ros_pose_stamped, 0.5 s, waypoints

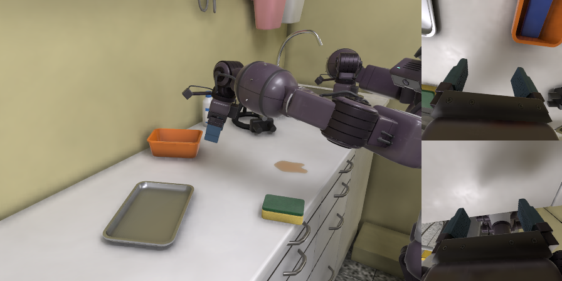R 560 1 948, 0 0 -100, 0 -100 0, 94. L 788 512 979, 21 9 -97, 40 -91 0, 86. Camera 260 1326 1358, 51 -77 -39, -83 -55 0
right_pose: {position: {x: 0.5598, y: 0.0005, z: 0.9480}, orientation: {x: -1.000, y: 0.001, z: 0.001, w: 0.001}}
right_gripper: {position: 0.0940}
left_pose: {position: {x: 0.7875, y: 0.5116, z: 0.9790}, orientation: {x: -0.972, y: -0.205, z: -0.113, w: 0.024}}
left_gripper: {position: 0.0858}

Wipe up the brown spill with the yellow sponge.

right_pose: {position: {x: 0.5598, y: 0.0006, z: 0.9481}, orientation: {x: -1.000, y: 0.001, z: 0.000, w: 0.000}}
left_pose: {position: {x: 0.6145, y: 0.5859, z: 0.9795}, orientation: {x: -0.978, y: -0.164, z: -0.130, w: 0.022}}
